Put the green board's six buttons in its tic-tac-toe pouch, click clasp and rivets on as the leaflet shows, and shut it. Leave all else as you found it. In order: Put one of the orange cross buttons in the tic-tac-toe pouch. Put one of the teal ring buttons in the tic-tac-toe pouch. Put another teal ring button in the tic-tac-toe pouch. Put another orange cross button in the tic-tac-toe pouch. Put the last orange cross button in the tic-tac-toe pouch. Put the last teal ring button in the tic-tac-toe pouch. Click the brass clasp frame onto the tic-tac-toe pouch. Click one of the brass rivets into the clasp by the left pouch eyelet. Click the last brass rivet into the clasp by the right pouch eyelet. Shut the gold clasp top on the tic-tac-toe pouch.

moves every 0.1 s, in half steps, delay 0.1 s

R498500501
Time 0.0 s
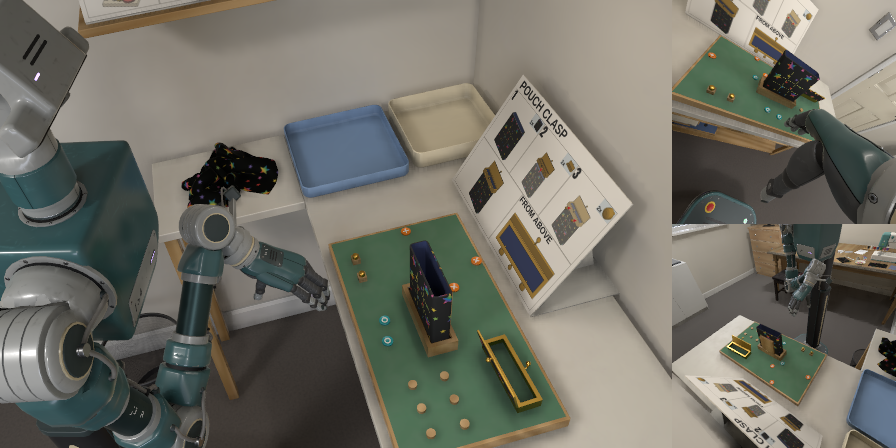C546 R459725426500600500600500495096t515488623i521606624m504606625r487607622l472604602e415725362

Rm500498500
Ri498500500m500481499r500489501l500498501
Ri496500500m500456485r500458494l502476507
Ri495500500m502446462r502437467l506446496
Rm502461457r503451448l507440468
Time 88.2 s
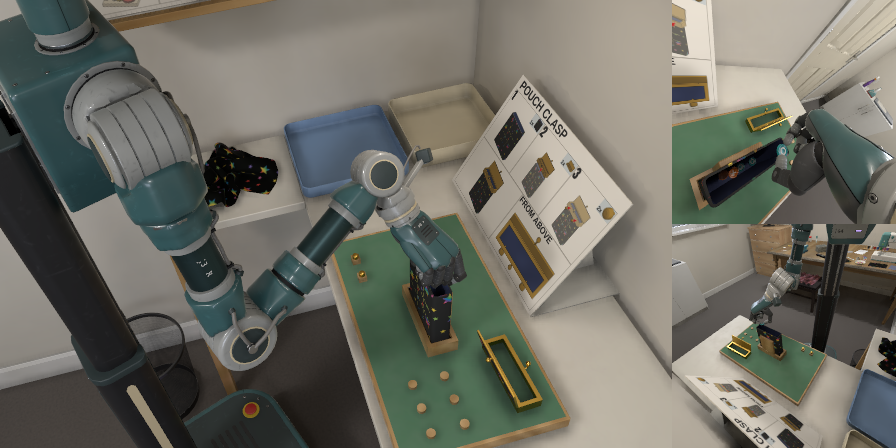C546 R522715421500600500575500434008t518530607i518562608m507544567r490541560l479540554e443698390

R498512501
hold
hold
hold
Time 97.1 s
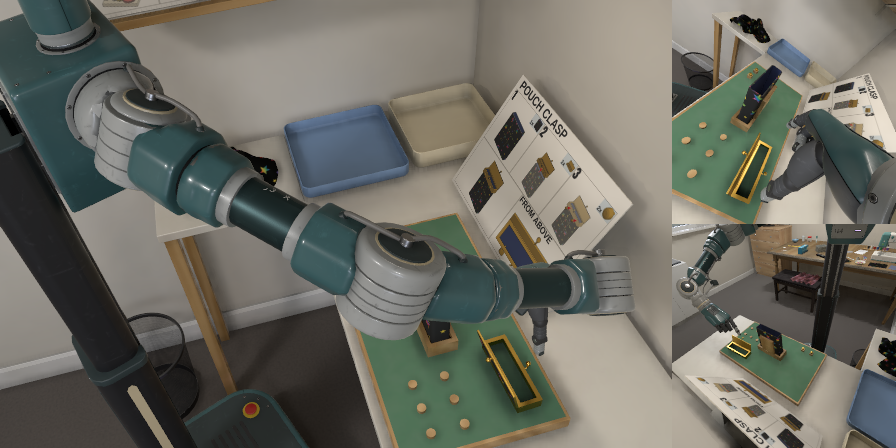C546 R554716400490599497473500596073t515487623i516606623m506544576r490540566l478539560e500632357

Rt500481487i505521485m498576528r497566544l494541545
Rt498487488i503512489m500572506r498584520l488578524
Rt501493493i502507494r500563497l490573496
Rr501523493l497540481
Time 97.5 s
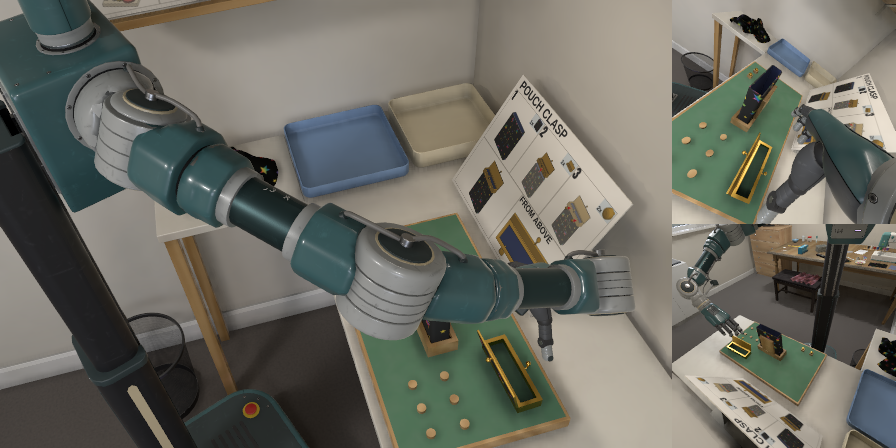C546 R554716400490599497473500596096t514466610i520628609m503616614r487601615l472581607e500632357

Ri500501499r501509495l501514486
Rr500505497l502504495
Rt500502502i500497503m500499501r500503498
Rt500509508i502490510m501494507r499477509l501494506
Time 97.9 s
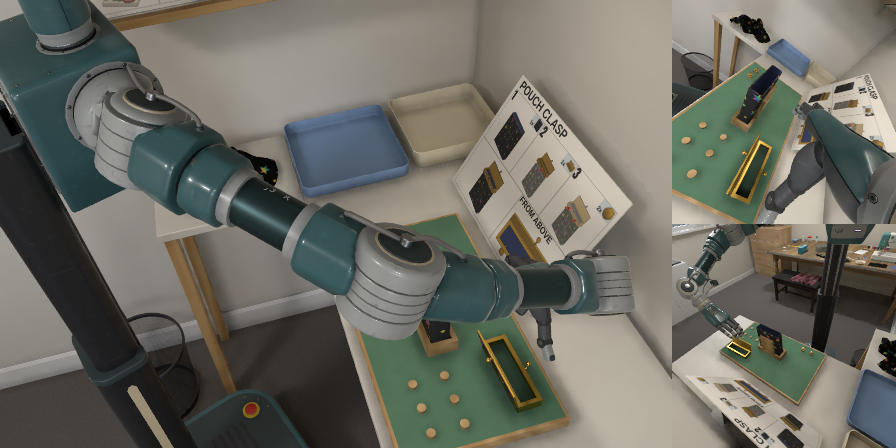C546 R554716400490599497473500596096t515464607i521630607m504630608r488629605l470621588e500632357

Rt501516512i503485512m501486512r500434502l503463517
Rt500520513i502480513m502485512r502421475l507429501
Rt501515509i501486508m501483511r503442452l507430467
Ri500491504m501488506r502476465l505462455
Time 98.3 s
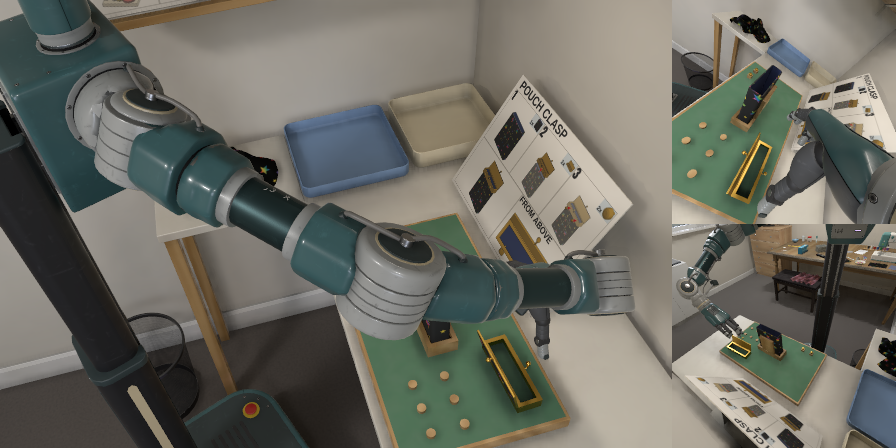C546 R554716400490599497473500596096t516479619i524615620m506618619r487564605l474577606e500632357

Rt499503502m500493503r501495486l502491473
Rr500500498
Rt499503501i500493501m500497500r500500496l500500496
R496502505501500497500t500508502i500488502m500492500r500500496
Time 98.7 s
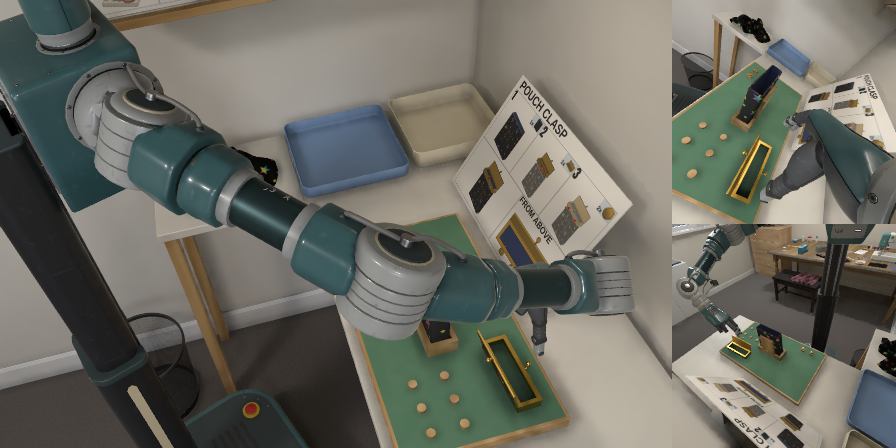C546 R554716400490599497473500596096t515488623i524606624m506606625r490540570l479539563e500632357

R496508509t500513501i500485501m500488500
R494514515501500497500t500513500i500488500m500488500
R492518518501498497500t500510500i500490500m500488500
R491520521500498496500t500511500i500489500m500488500
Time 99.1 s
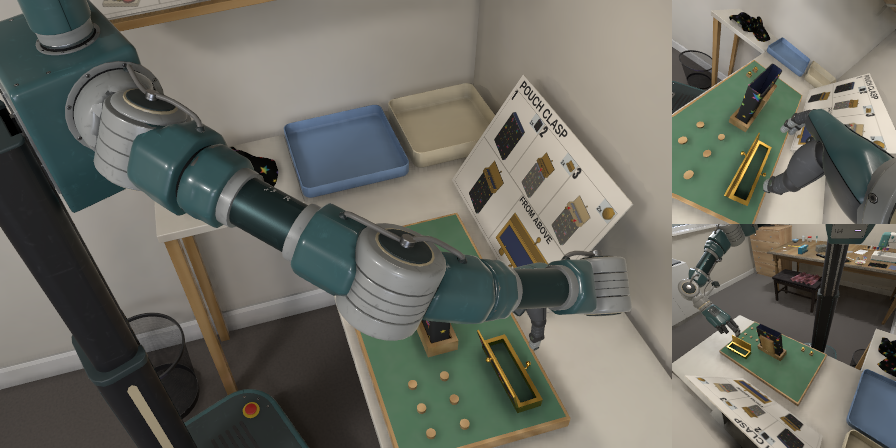C546 R554718401491600498473500596076t515501625i523589625m506594625r490540566l478539560e500633357

R489522522502500495500t500513500i500488500m500488500
R490522524t500511500i500488500m500488500
R489522522503500496500t500510500i500488500m500488500
R490524524502500495500t500510500i500495500m500488500
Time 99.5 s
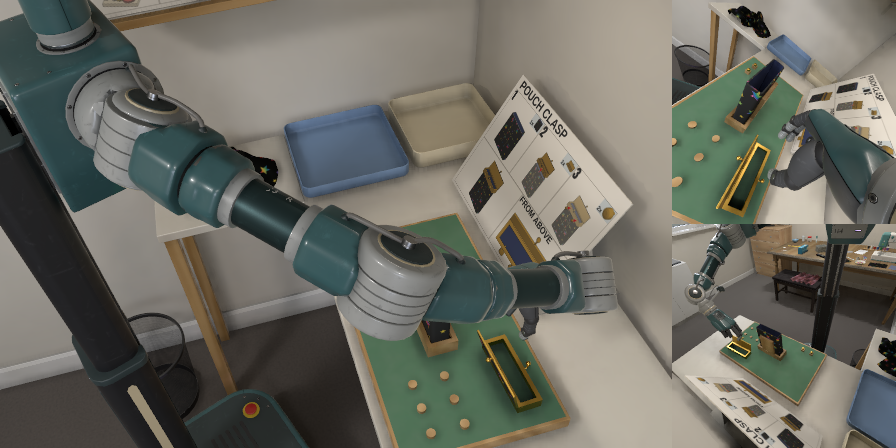C546 R553723406494600498473500596047t515515624i523575626m506579625r490540566l478539560e500635358

R490524524502500495500t500510500i500494500m500495500
R489524525502500495500t500505500m500495500
R490524524502500495500t500504500
R491526521t500503499i500497499m500497499
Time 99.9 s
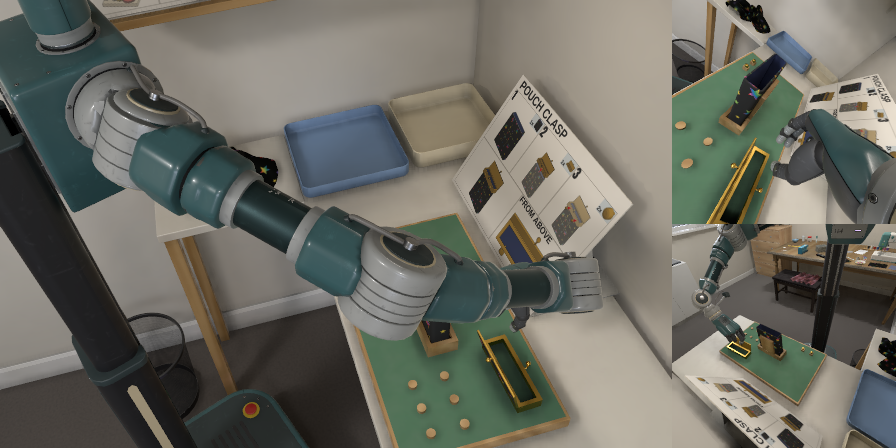C546 R552728411497600500473500596027t515525625i523566626m506569625r490540566l478539560e500637360

R494526517501500497500t501511497i500495498m500495498r500500498l501500498
R493530516501500497500t500501500i500501500m500499500r501500500l501500500
R492530514501500497500r500500501
R492532509501500497500i500503501r500500501l500500501
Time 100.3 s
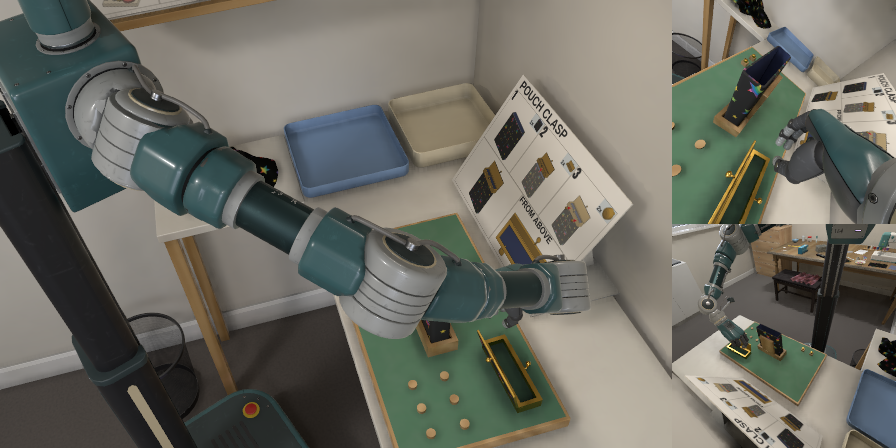C546 R551734414499600500472500596016t516532623i523562624m506564624r490540565l479539559e500640363

R493530504
R494530501
R492530502
R492528502
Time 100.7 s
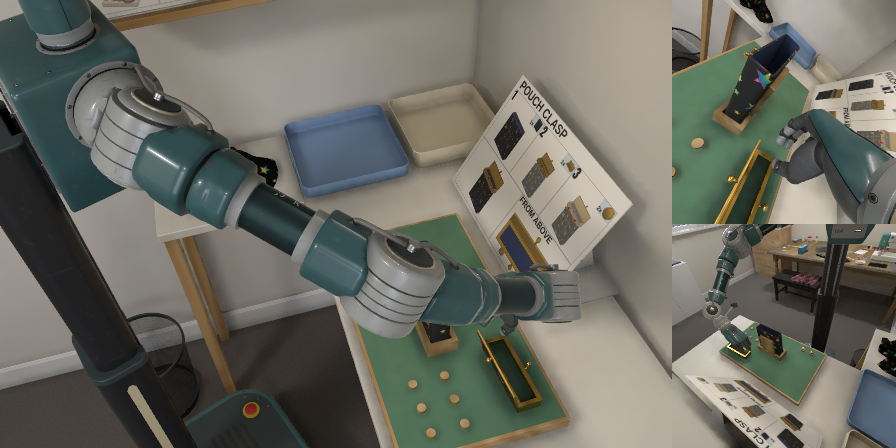C546 R550740415500600501472499596022t515528624i524565625m506565625r490540566l479539560e500645366

R494524501
R495518498
R496514500
R496510500
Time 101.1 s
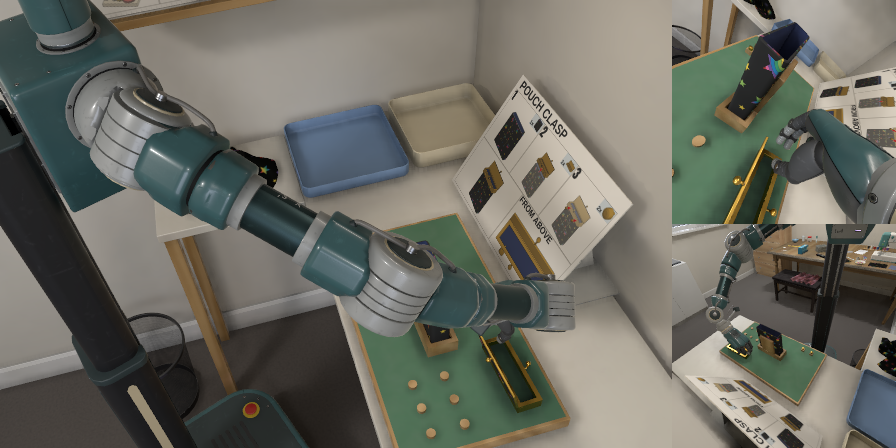C546 R550746415500600500472500596022t515528624i524565625m506565625r490540566l479539560e500648368

R496506500
hold
hold
hold
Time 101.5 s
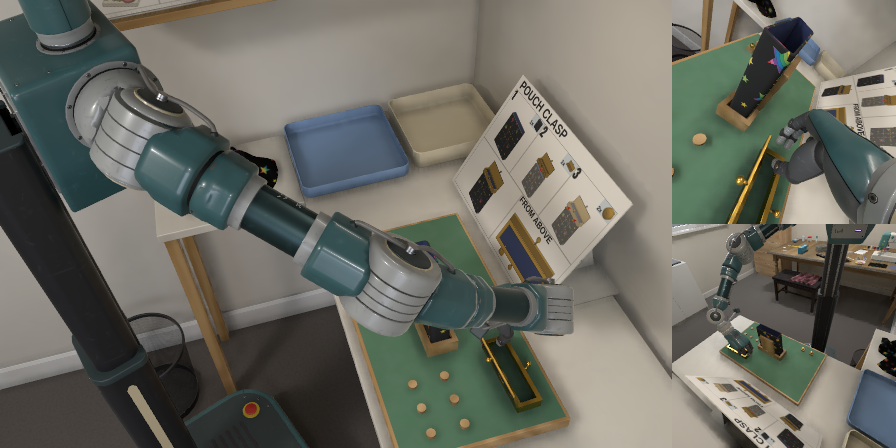C546 R550748415500600501472499596022t515528624i524565625m506565625r490540566l479539560e500649369

R497504499
R496510500
R496514500
R497516502
R497516502
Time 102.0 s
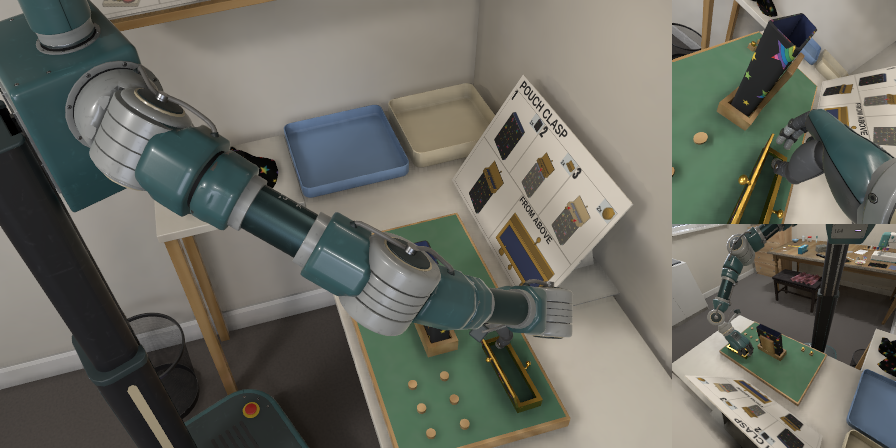C546 R549750415500600500472500596022t515528624i524565625m506565625r490540566l479539560e500651371

R497514502
R496510500
R496506500
hold
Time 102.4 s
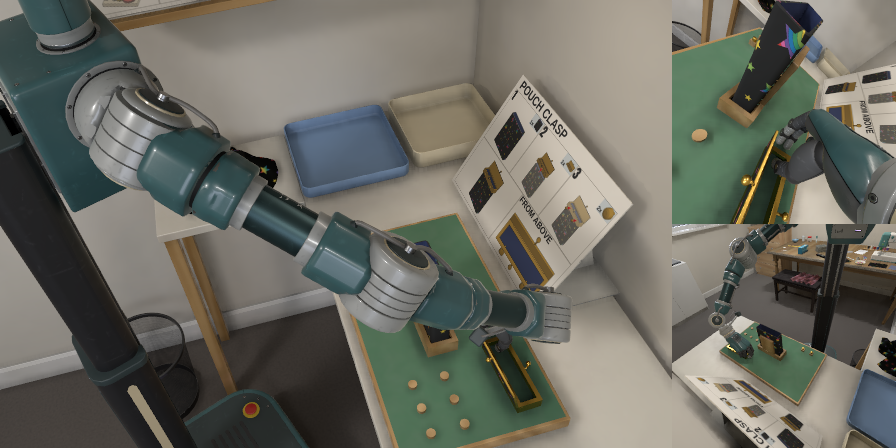C546 R550753416500600501472499596022t515528624i524565625m506565625r490540566l479539560e500654374

hold
hold
Rt500506500i500495500m500495500
hold
Rt500505500i500495500m500495500
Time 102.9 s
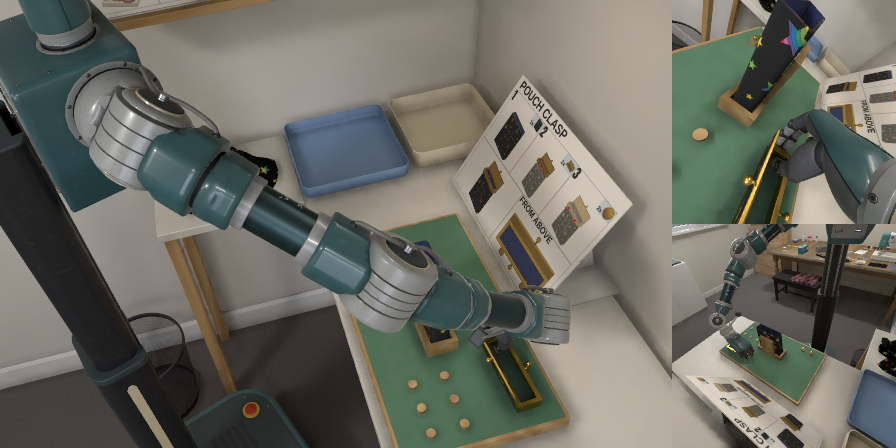C546 R549753415500600500472500596017t515531624i524563626m506562625r490540566l479539560e500654374

Rt500505500i500495500m500495500
Rt500504500i500495500m500495500
Rt500504500i500494500m500495500
Rt500505500i500494500m500497500
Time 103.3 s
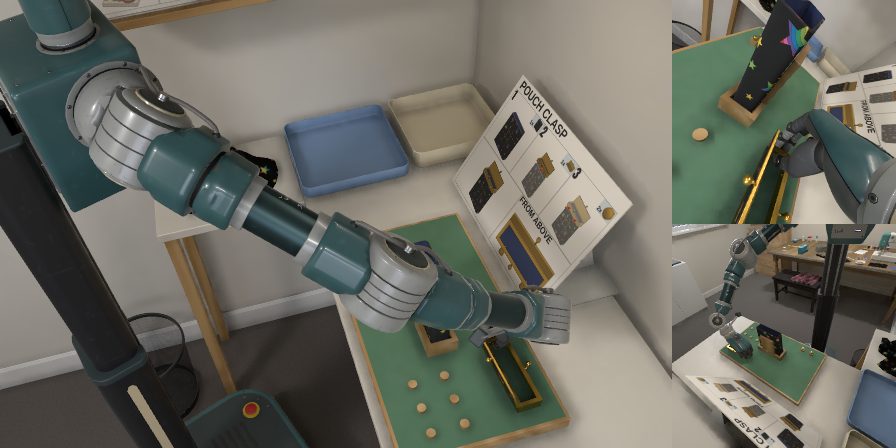C546 R550753415500600500472500596005t515536625i524557626m506557626r490540566l479539560e500654374

R497498499t501508497i499496498m500496498
Rt503525489i497489495m499489494r500500497l500500498
Rt505539478i496482490m499482489l501500497
Rt506542474i496479489m498480488r500500497
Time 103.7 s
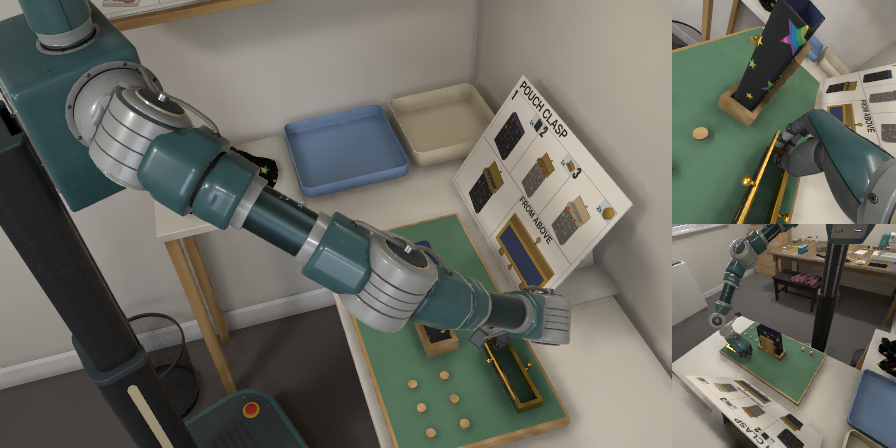C546 R550754415500600500472500596001t515539624i523555625m506554625r490540565l479539558e500654374

Ri496479489r500500497l501501497
Rt505538477i497477489r500500497
Rt504537477r500500497l500500498
Ri495478489r500500497l500500498
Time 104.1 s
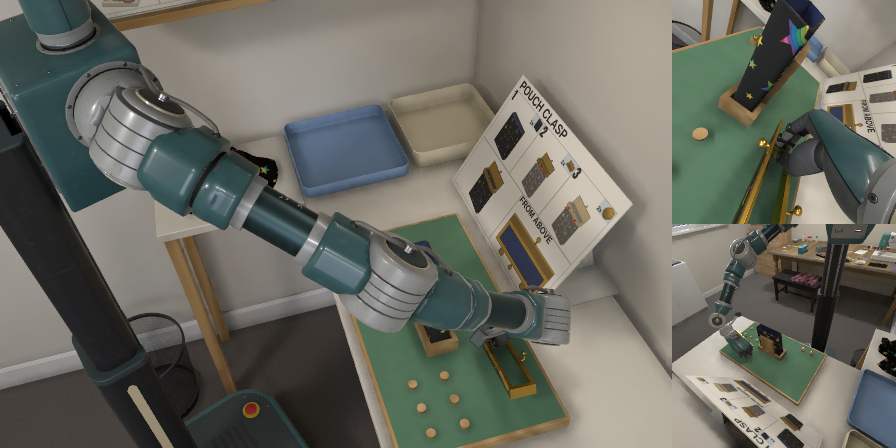C546 R550754415500600501472499596000t517541623i524554625m507553624r490540561l479540555e500654374

hold
R497494502r500501497l500501498
hold
R496490500
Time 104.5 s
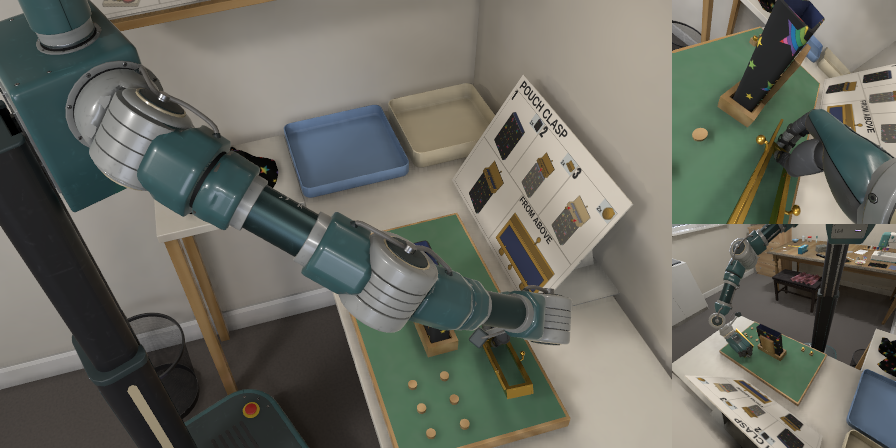C546 R550753416500600501472499596000t517541623i522554625m507553624r490540558l479540552e500654374

R496490500t503538477m498483490r499501499l500501499
R497486499
R496486500
R497484499t503537477i496478488r500502499
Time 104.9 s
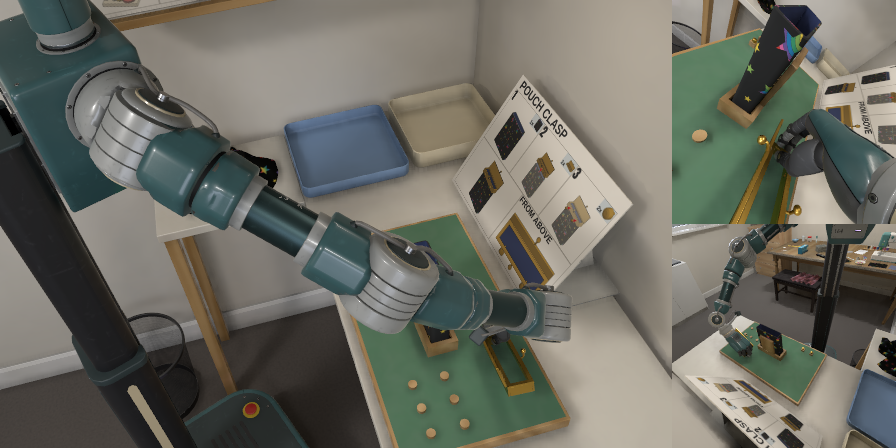C546 R550752415500600501472499596000t516541623i522555625m505553624r490541557l478542551e500653373

R496486500
R498486501
R497490499i495479489
hold
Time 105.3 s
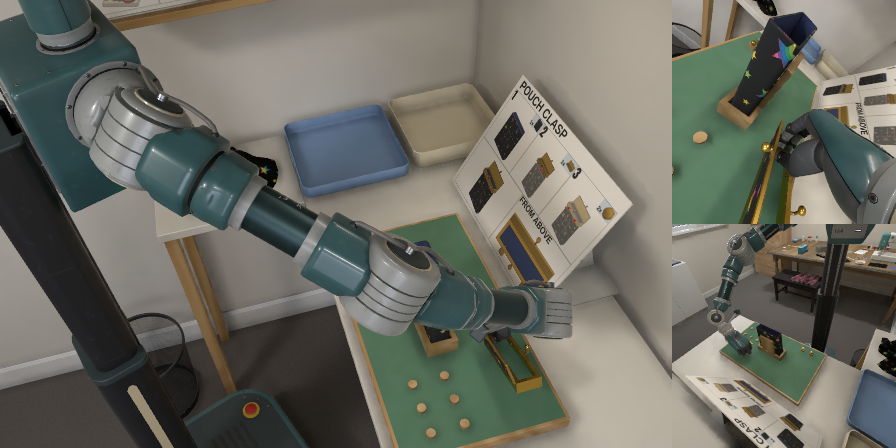C546 R550749415500600501472499596000t516541623i524554625m505553624r490543556l478542551e500651371

R496496500
hold
hold
R498490501
R499482498
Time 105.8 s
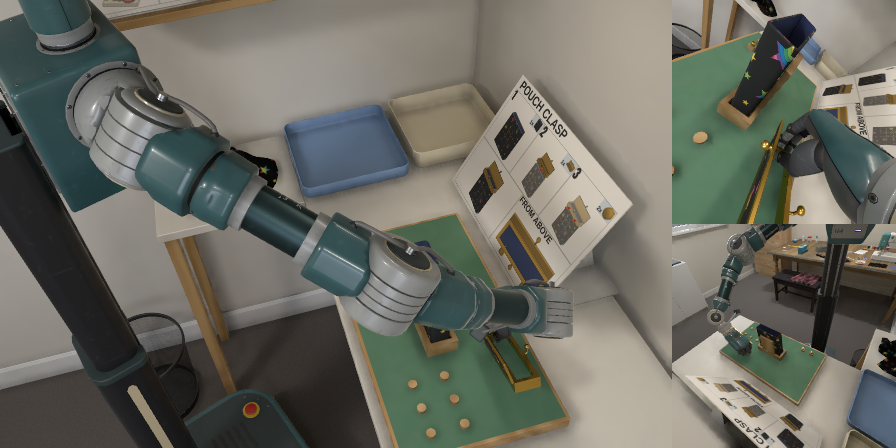C546 R550749415500600501472499596000t516541623i523554625m505553624r490543556l478542551e500650370

R499472494
R498468492
R498458492
R498450492t502537478
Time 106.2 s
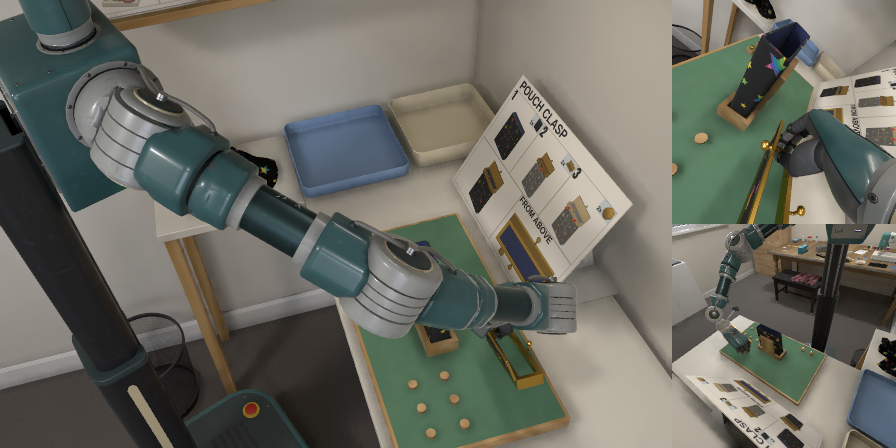C546 R550745414500600501472500596000t516541623i523554625m505553624r490543556l478542551e500647367

R501440490
R500436488
R498432488498494501500
R491434489498488501500
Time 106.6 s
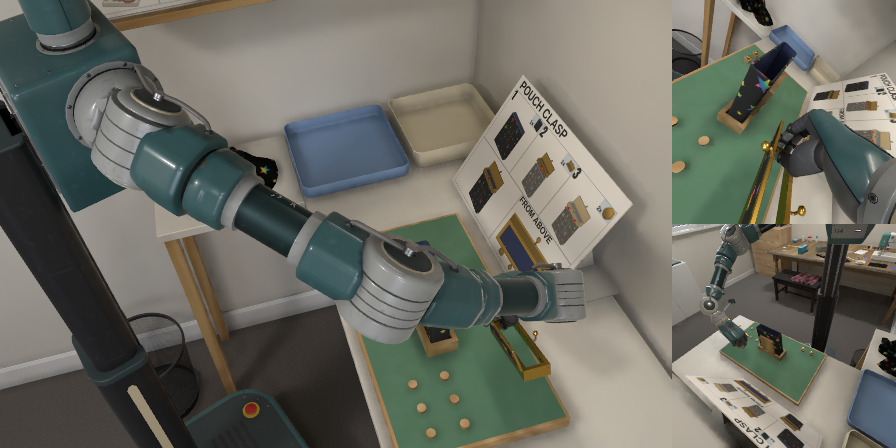C546 R551734412500600501472500596000t515541623i523554625m505553624r490543556l478542551e499640361

R487440489498480501500
R483448491499472503500e506476499
R480454493500466504500
R478454494498464505500
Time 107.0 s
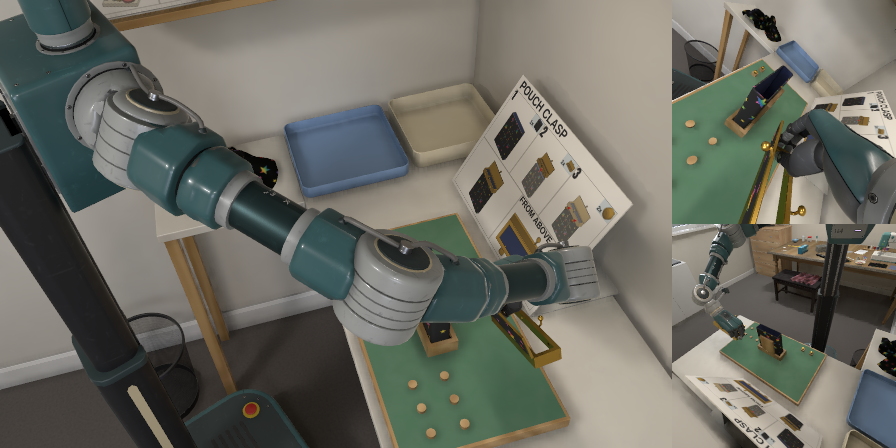C546 R549722410499600500460500592000t515541623i523554625m505553624r490543556l478542551e499634357

R475456493497464504500
R477458492497464504500
R476462495499462503500
R477466499499462503500
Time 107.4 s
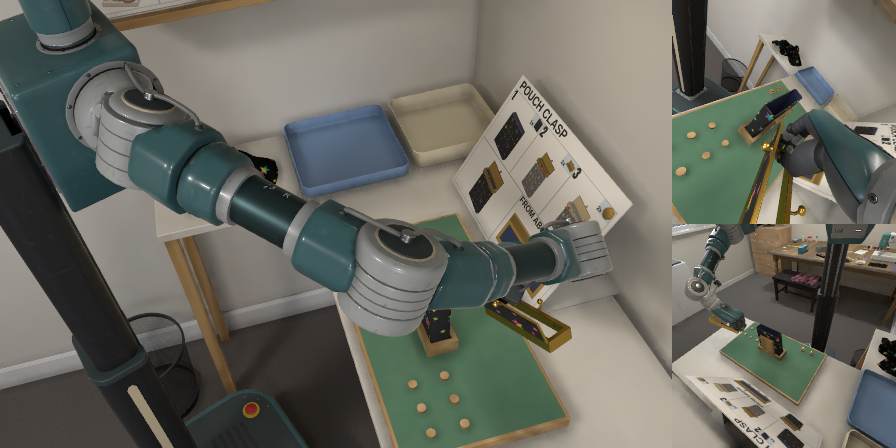C546 R545713408497600498438499579000t515541623i523554625m505553624r490543556l478542551e500630357

R475474500498464501500
R474480503498464501500
R473484501500464500500
R474484503500464500500
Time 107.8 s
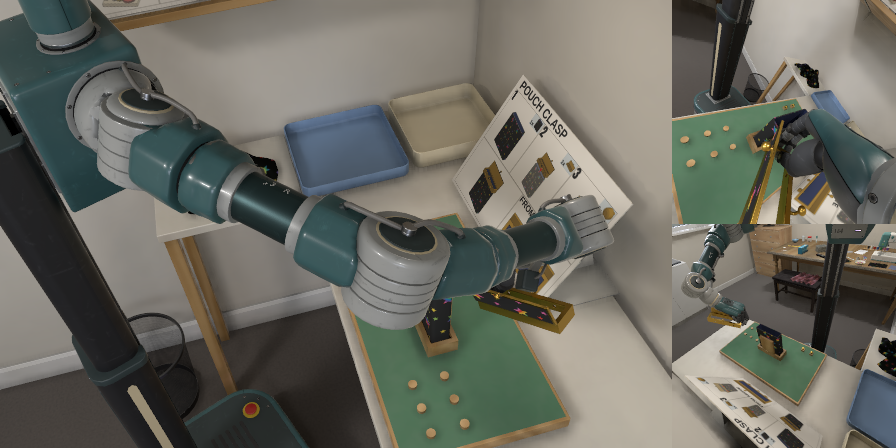C546 R540708408497600497420499560000t515541623i523554625m505553624r490543556l478542551e501629358

R473484501499464498500
R472484504500462500500
R475486500498462501500t501537478
R478488501498464501500
